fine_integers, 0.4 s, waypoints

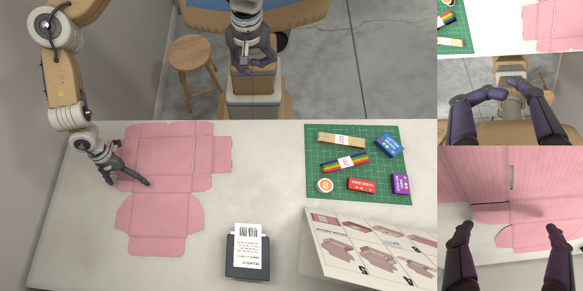R 547 -422 836, 37 12 -92, -1 99 12, 126, tips 0 -75 146, 0 74 146. L 284 -5 1089, 0 0 -100, 0 -100 0, 0, tips 0 0 146, 0 -11 108. Base. Camera 659 20 1573, -33 -16 -93, -8 99 -15
54739,-42174,83626,163,27579,1762,12610,0,-7492,14572,0,7444,14634,28387,-451,108893,-31395,3,23,0,0,-6,14599,0,-1096,10801,0,0,0

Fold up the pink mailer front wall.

55013,-42661,83373,193,27548,1691,12610,0,-7435,14565,0,7360,14675,28422,-473,108910,-31405,2,17,0,0,16,14648,0,-1065,10854,24,22,-3
